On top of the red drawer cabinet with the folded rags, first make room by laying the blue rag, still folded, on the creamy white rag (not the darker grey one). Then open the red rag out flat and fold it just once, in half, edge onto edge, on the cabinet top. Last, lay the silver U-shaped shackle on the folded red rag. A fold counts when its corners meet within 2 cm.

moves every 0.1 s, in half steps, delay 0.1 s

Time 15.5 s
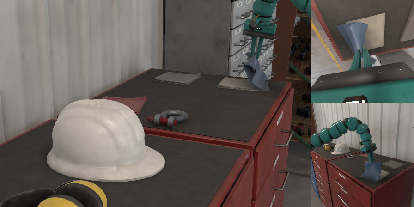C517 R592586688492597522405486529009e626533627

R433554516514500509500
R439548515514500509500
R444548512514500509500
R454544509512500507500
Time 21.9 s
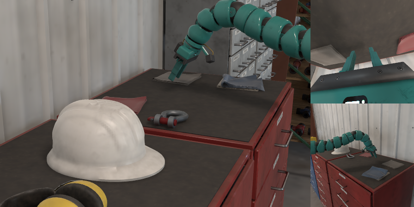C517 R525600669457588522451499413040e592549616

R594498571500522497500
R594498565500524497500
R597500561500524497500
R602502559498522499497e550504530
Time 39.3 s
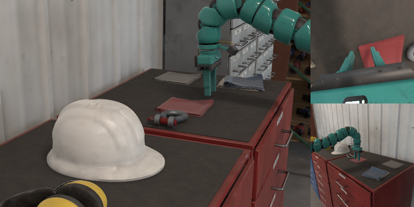C517 R548602627507600496461499408049e592541603

Re500468503
hold
R506496499500500500500
hold
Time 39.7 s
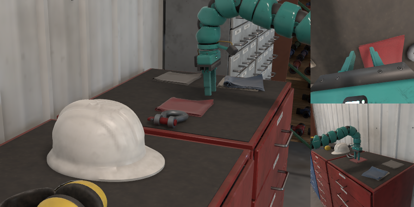C517 R548602627507600497461500408044e592537603

R501498498
hold
hold
R505498497
hold
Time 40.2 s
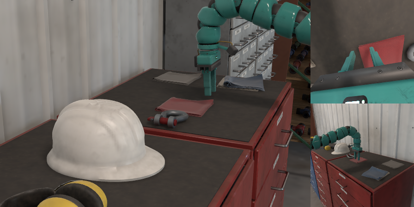C517 R548602627507600497461500408044e593537603

hold
hold
R499510504502498507500
R498524509504496511500
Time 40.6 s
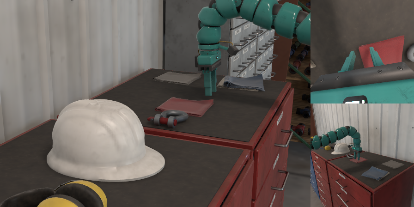C517 R548604628504600498462499407044e594538603

R502532507505496509500
R503532503
R503520500
hold
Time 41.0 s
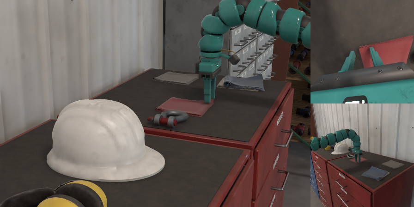C517 R548609629502600499463500407044e596542603

hold
R504498498500500500496
hold
hold
R501498498500500500496
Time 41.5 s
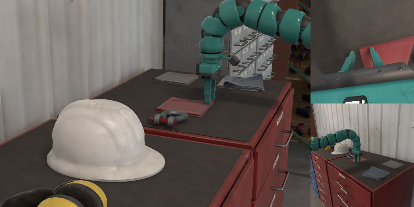C517 R548610629502600499463500407040e596542603

hold
R503498497500500500496
hold
R503498497500500500496
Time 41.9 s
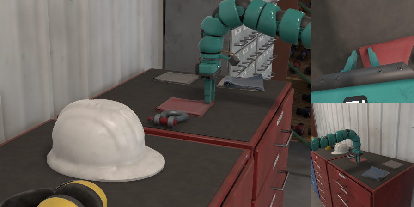C517 R548610629502600499463500407033e596542603

hold
R501498498500500500496
hold
R504498498500500500496
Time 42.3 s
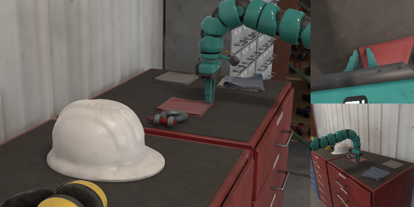C517 R548610629502600499463500407025e596542603

R504498498
R504498498500500500496
hold
R501498498502500501496
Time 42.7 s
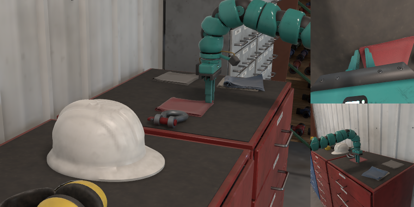C517 R548610629502600499463500407017e596542603

hold
R503498497500500500496
R503498497
R501498498500500500497
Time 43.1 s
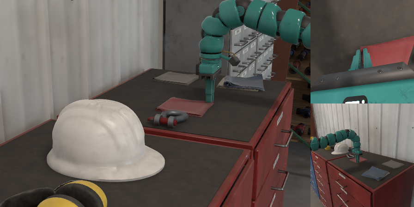C517 R548610629502600499463500407008e596542603

hold
R503498497500500500497
hold
hold
